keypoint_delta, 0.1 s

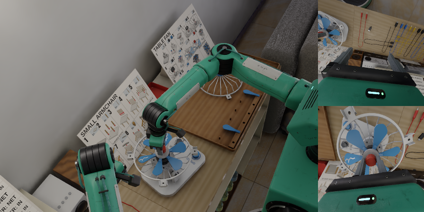R -105 1107 713, 0 100 0, -23 0 -97, 33. L -223 894 420, 0 100 0, -48 0 -88, 110. Base. Camera 1322, -8 76 64, 99 10 0

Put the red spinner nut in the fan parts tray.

R500500500484500468515500532 L500500500 B500500500
